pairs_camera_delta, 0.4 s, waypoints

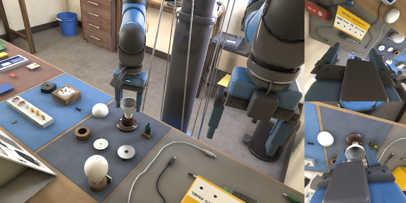R -77 11 773, -10 80 59, 97 20 -11, 57. L 158 64 421, -9 80 60, -95 -25 19, 94. Base. Camera 570, 9 -80 -60

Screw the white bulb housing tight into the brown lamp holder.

R: position x=+1 y=+1 z=+1 rotation rx=+0.4 ry=+0.3 rz=-0.6 grip=+14 | L: position x=+0 y=+0 z=+0 | base forward=+0 left=+0 turn_left=+0.0
